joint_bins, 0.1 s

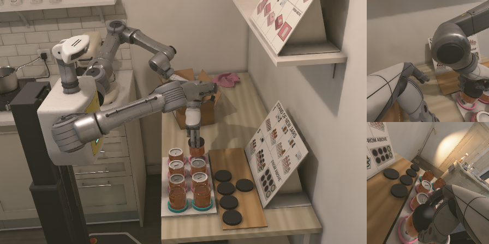R joints 107 4 -103 59 -70 104 -14, 537 105 132, 1 1 -100, -14 -99 -1, 66, tips 12 11 134, 26 92 135, 7 93 135, -11 47 60. L joints 95 104 -96 129 -100 38 -110, 491 281 233, 5 -42 -91, -99 -13 0, 92, tips 10 3 134, 25 -103 137, 7 -106 135, -11 -44 71. Torso joints 717. Base. Camera 539 -1391 1101, -3 86 -50, 100 1 -5

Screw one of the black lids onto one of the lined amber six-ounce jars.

131 150 132 165 112 111 116 125 128 128 128 128 128 128 128 128 128 128 128 128 128 116 136 136 114 133 159 228 128 125 128 128 128 128 128 129 128 128 128 128 128 128 128 128
